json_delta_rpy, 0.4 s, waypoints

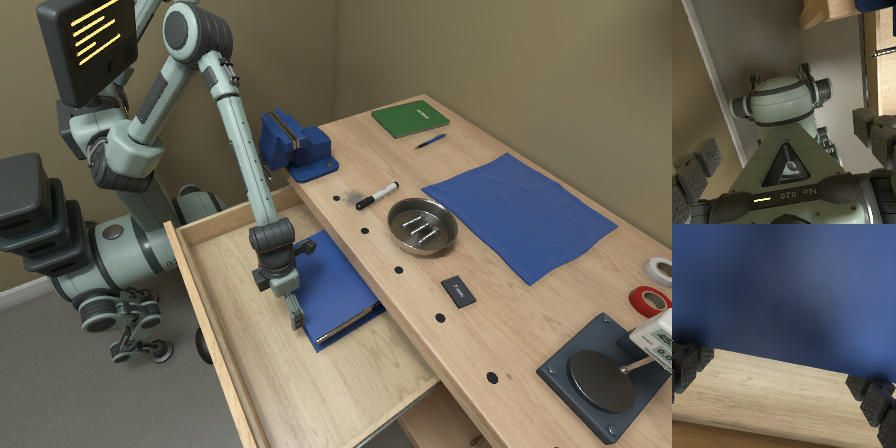R 268 -578 762, -1 0 -100, 0 -100 0, 116. L 330 -45 1101, 0 0 -100, 0 -100 0, 116. Camera 172 -909 1425, 37 54 -76, 85 -53 4

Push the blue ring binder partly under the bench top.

{"right": {"position": {"x": 15.0, "y": -0.3, "z": 0.0}, "rotation": {"roll": 0.0, "pitch": -0.2, "yaw": 0.1}}, "left": {"position": {"x": 0.2, "y": 0.0, "z": -0.1}, "rotation": {"roll": 0.0, "pitch": 0.1, "yaw": 0.0}}}
